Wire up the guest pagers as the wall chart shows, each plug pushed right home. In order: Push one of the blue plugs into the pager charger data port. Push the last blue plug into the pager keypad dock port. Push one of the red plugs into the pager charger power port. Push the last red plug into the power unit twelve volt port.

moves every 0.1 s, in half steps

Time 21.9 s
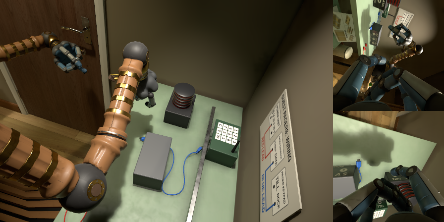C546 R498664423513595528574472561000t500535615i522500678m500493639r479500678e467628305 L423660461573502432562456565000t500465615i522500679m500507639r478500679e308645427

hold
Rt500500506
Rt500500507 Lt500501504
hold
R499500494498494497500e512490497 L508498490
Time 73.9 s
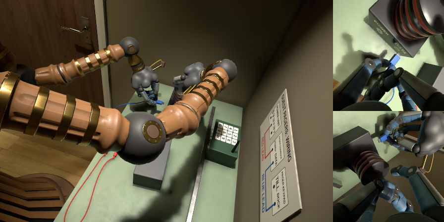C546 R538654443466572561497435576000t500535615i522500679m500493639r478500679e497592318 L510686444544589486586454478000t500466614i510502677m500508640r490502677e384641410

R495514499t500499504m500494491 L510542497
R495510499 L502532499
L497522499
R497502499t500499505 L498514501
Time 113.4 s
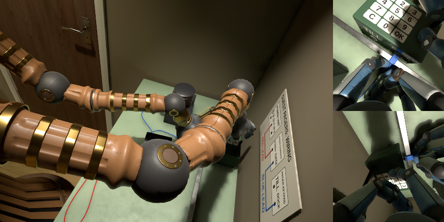C546 R585673386520597511485492599000t500535615i515500679m500493639r418500679e507586298 L563694394555583506576453456000t500465615i511501678m500507640r491501677e419632393

R498500489491492501500
R500502481482488501500t500499504m500494491
R501504478475482506500t500498504
R500504481471478506500
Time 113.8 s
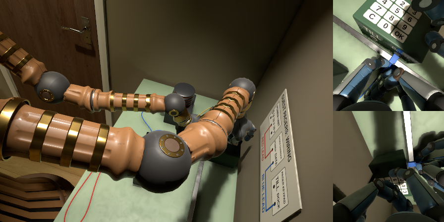C546 R586674382517599501476503597000t500535615i515500679m500493640r418500679e507584303 L563694394555583506576453456000t500465615i511501678m500507639r491501677e419632393

R501504478469478507500t500499505
R503504475470478509500m500494491
R505504469470478509500t500500507
R507508465471478510500
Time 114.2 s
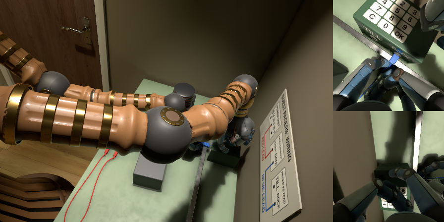C546 R587676376512598482458522588000t500535615i515500679m500493639r418500679e508581315 L563694394555583506576453456000t500465615i511501678m500507640r491501677e419632393

R507510473477484509500m500494491
R501508483484490505500m500494491
R497504490t500499504m500494491
hold
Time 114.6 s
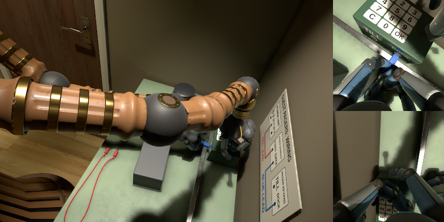C546 R588678371509595471450530581000t500535615i515500679m500493640r418500679e506582323 L563694394555583506576453456000t500465615i511501678m500507639r491501677e419632393

hold
Rt500499505
Rt500499506
hold
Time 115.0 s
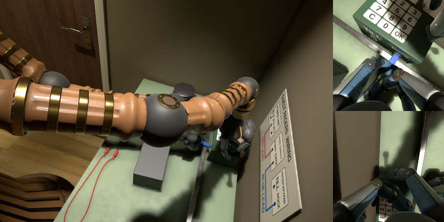C546 R588678371510595471450530581000t500535615i515500679m500493639r418500679e506582323 L563694394555583506576453456000t500465615i511501678m500507640r491501677e419632393

R496496500t500500507m500494491
hold
hold
R496496500t500499504m500494491
Rt500498504
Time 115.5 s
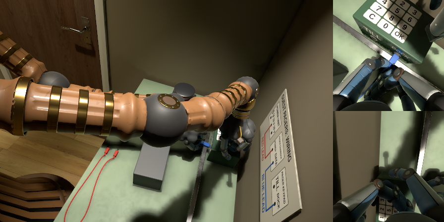C546 R588678371510595471450530581000t500535615i515500679m500493640r418500679e506582323 L563694394555583506576453456000t500465615i511501678m500507639r491501677e419632393

hold
R497500499t500499505
R498504501m500494491
R498506501t500500507
